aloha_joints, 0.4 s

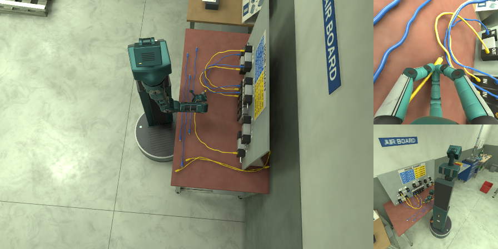R joints -82 4 74 40 -96 -16, -39 359 27, -60 51 -62, 32 86 39, 0, tips 0 -10 154, 5 3 153, -8 5 155. Torso joints 811. Base. Camera 805 -21 2122, -29 9 -95, 22 98 3
[-1.428, 0.066, 1.289, 0.699, -1.668, -0.287, 0.00, 0.000, -0.010, 0.154, 0.005, 0.003, 0.153, -0.008, 0.005, 0.155, 0.811, 0.000, 0.000, 0.000]

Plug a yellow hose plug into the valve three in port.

[-1.401, 0.011, 1.407, 0.727, -1.667, -0.200, 0.00, 0.000, -0.001, 0.150, -0.003, -0.002, 0.148, 0.004, -0.002, 0.148, 0.811, 0.000, 0.000, 0.000]
